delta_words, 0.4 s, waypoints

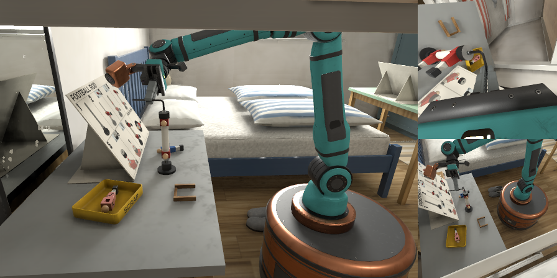R -173 179 773, -7 50 -86, -5 -87 -50, 4. Camera 414, 1 37 93, 100 -2 0

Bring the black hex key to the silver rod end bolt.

R right 6 away 11 cw 16 close 4
